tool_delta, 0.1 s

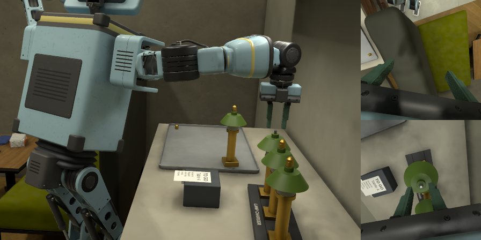R 299 306 1046, 0 100 0, 99 0 -11, 33. L -375 169 1794, 0 100 0, -84 0 54, 110. Base. Camera 1382, 1 28 96, 100 -4 0

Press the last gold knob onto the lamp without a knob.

R500500496500499499500 L500500500
